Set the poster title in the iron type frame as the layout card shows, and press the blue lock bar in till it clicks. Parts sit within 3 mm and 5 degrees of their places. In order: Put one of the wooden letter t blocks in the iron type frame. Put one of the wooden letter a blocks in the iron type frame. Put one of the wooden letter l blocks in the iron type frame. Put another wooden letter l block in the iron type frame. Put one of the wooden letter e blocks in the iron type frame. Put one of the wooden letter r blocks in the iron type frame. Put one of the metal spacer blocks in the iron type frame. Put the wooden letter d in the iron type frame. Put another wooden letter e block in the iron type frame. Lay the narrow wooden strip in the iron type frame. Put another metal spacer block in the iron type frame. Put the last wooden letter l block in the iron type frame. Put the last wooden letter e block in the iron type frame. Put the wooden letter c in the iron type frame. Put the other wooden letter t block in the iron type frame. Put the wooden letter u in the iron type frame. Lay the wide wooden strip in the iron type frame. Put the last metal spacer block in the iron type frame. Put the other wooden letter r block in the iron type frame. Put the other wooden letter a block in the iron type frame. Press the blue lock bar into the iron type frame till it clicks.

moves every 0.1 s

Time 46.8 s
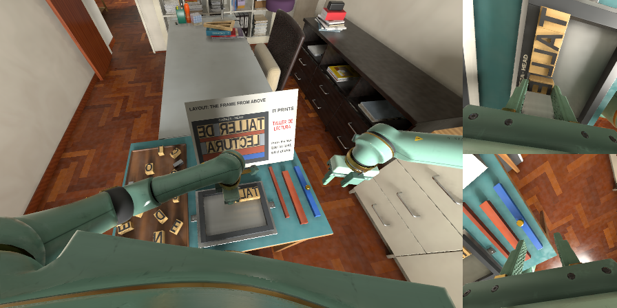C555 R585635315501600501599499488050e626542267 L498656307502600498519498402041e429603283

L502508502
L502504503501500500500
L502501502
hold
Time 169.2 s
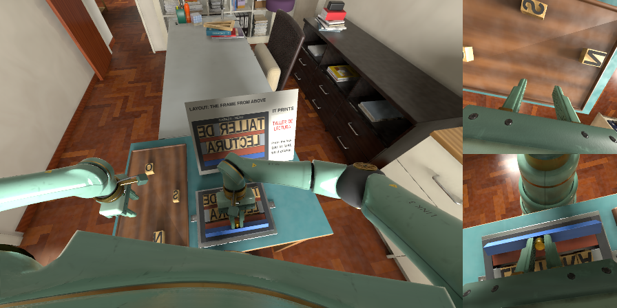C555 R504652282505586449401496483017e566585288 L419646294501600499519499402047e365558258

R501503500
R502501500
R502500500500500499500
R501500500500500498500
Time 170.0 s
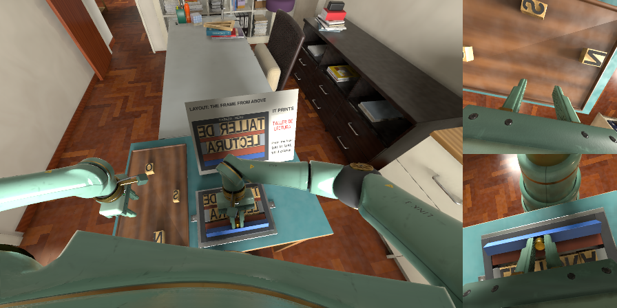C555 R505653282508586450401499483017e565584289 L419646294501600499519499402047e365558258

R499499505
R499499504
R499499502502500500500
R500500500508500501500
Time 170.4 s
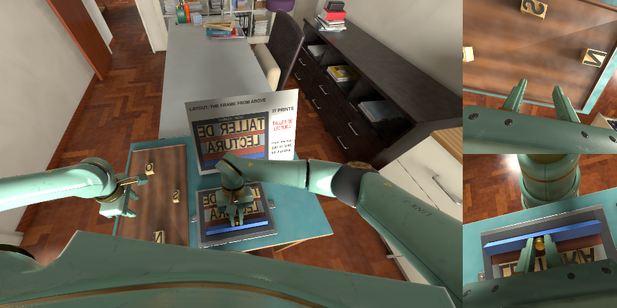C555 R504653284508586450401499483017e564584289 L419646294501600499519499402047e365558258

R501501498514500503500
R501502497521500504500
R501502497525500504500
R500501497525499504500e514493502
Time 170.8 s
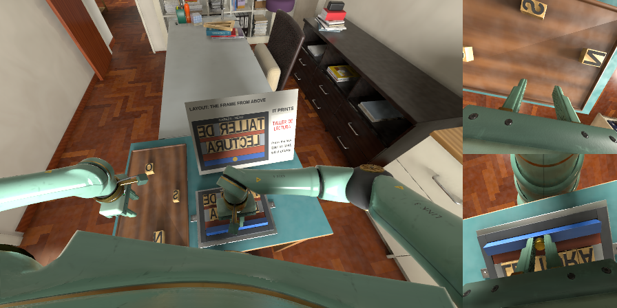C555 R504654283504597477401500483017e571585287 L419646294501600499519499402047e365558258

R500500498521499504500e507487508
R500499499513500503500e502488509
R500499499506500501500
R500502499502500500500e497495504
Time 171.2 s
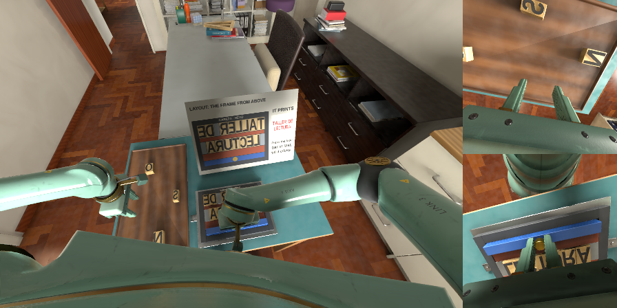C555 R504654282499600498401499483017e573581290 L419645294501600499519499402047e365557258

R500505499e496496503
R500506499e497497502
R500505499e497497502
R500504499e497497503
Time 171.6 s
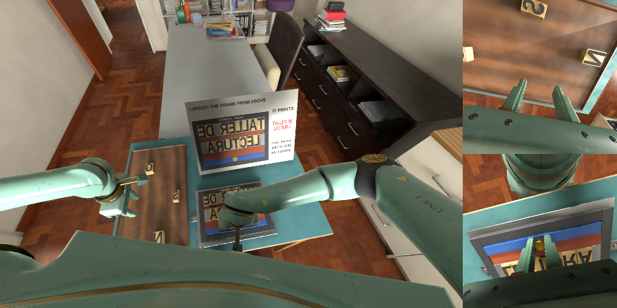C555 R504657281499600499401499483017e572580291 L419646294501600499519499402047e365558258

R500504500e497497503
R500504500e498498501
Re499500500
hold
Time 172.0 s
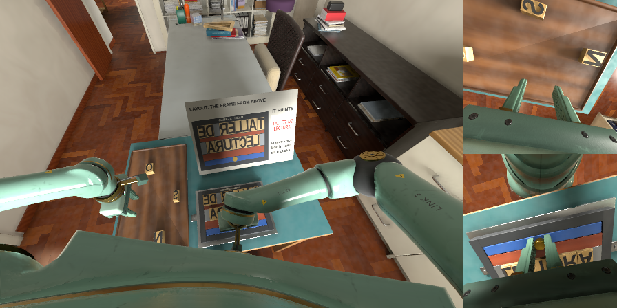C555 R504658282499600498401499483017e571578292 L419646295501600499519499402047e365558258

hold
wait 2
R500502501
R500500501
R500498501
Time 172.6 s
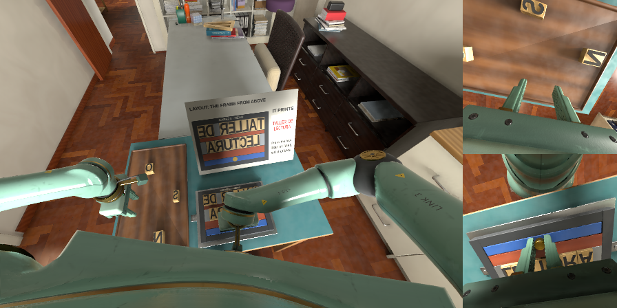C555 R504657281499600498401499483017e571578292 L419646294501600499519499402047e365558258

R500496501
hold
hold
R500498500
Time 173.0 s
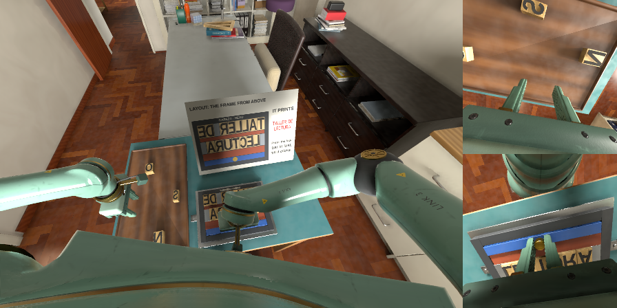C555 R504656281500600498401499483017e571578292 L419646294501600499519499402047e365558258

hold
hold
R500498500
R500496500
R500496500
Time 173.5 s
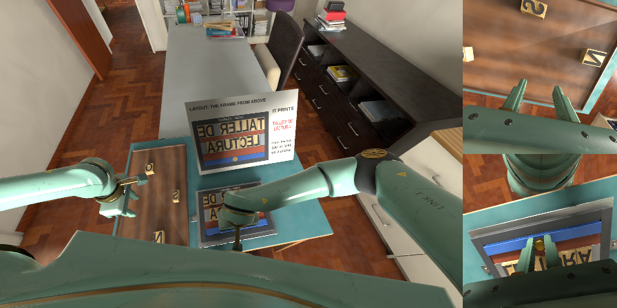C555 R504656281500600498401499483017e571577293 L419646294501600499519499402047e365558258

R500496500
R500498500
R500501499
R500505499
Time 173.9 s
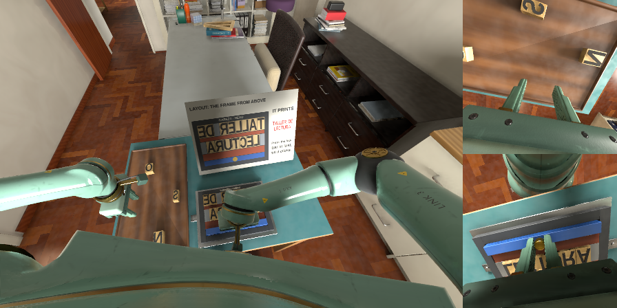C555 R504655281500600498401499483017e571577293 L419646294501600499519499402047e365558258

R500506500
R500506500
R500506500
hold
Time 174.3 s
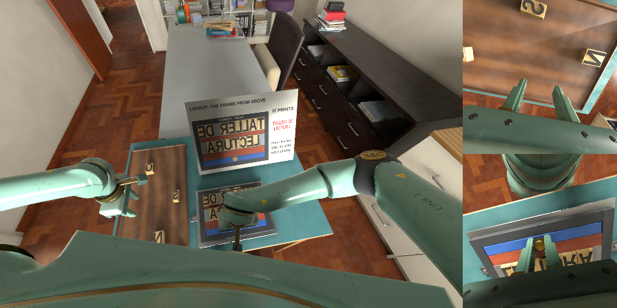C555 R504657281500600498401499483017e571578292 L419646294501600499519499402047e365558258

R500505501
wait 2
R500503501
R500501501
R500499501
R500497501
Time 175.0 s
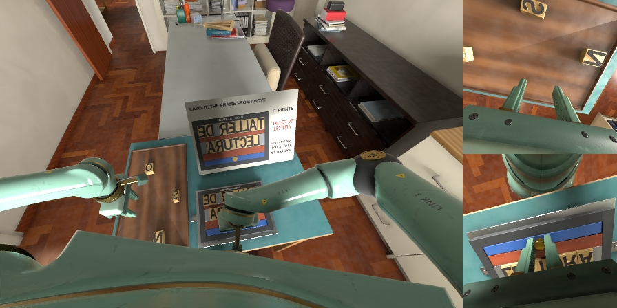C555 R504657281500600498401499483017e571578292 L419646294501600499519499402047e365558258

hold
hold
R500497501501500500517
hold
hold
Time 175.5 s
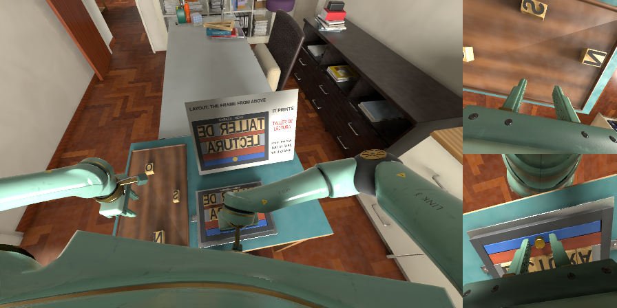C555 R504657281499600499401499483034e571578292 L419646294501600499519499402047e365558258

hold
hold
R500497499
R501492499
R503481501
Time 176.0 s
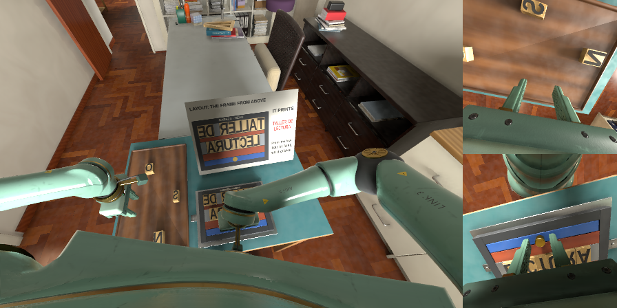C555 R505654281500600499401499483034e571577293 L419646294501600499519499402047e365558258

R508471504
R522463511
R538461519
R554463526
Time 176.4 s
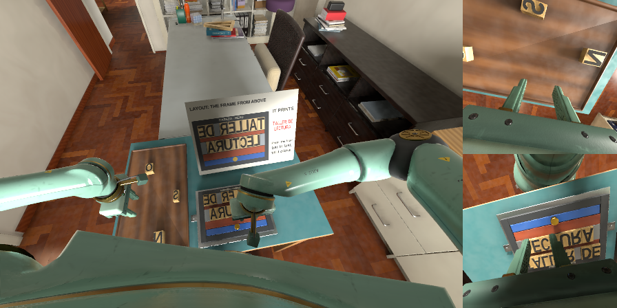C555 R516639287499600499402499483034e582567295 L419646294501600499519499402047e365558258

R564468530499500500526
R567478532
R569489534
R569496534
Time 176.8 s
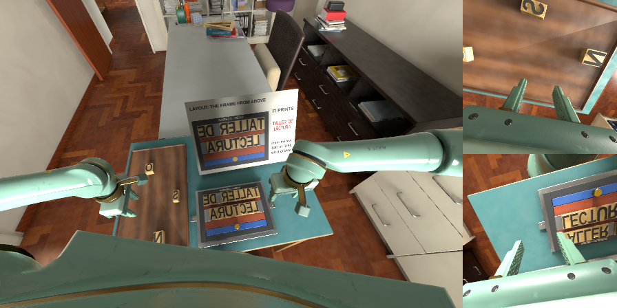C555 R543631301499600498402498483060e606554286 L419646294501600499519499402047e365558258

R568499532
R559500527
R546501522
R528500514
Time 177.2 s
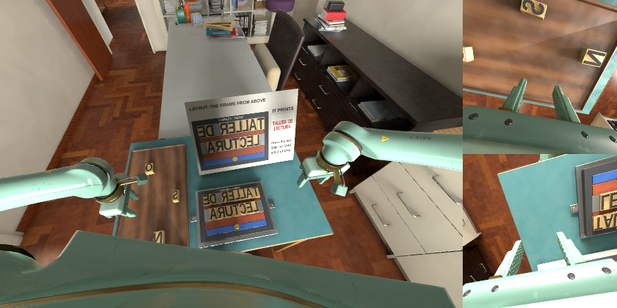C555 R566632311499600498402498483060e619549275 L419646294501600499519499402047e365558258

R513500507
R504499502
hold
hold
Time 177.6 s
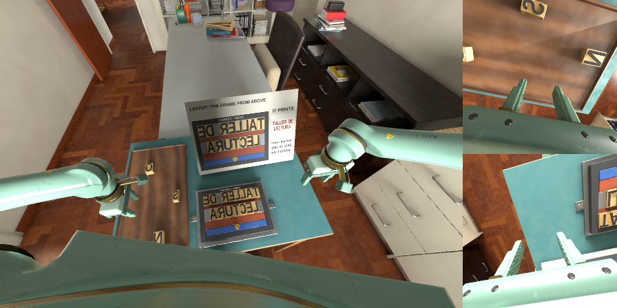C555 R568631312499600498402499483060e620548274 L419646294501600499519499402047e365558258

hold
hold
hold
hold
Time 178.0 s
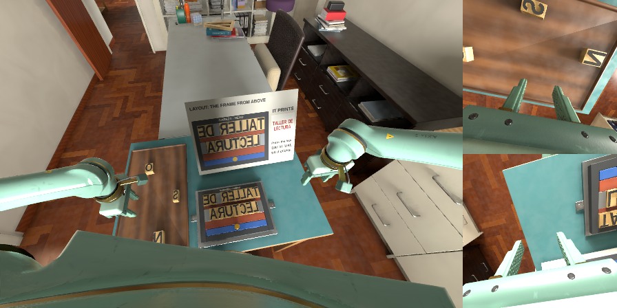C555 R568631312499600498401499483060e620548274 L419646294501600499519499402047e365558258

hold
hold
hold
hold
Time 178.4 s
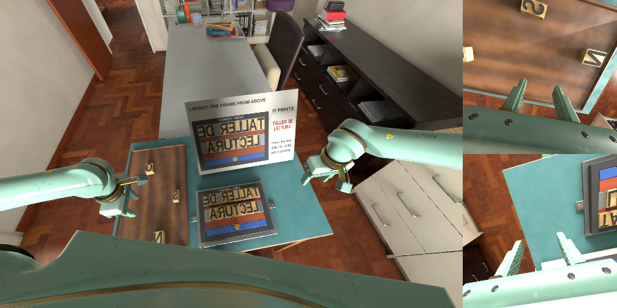C555 R567631312499600498401499483060e620548274 L419646294501600499519499402047e365558258

done
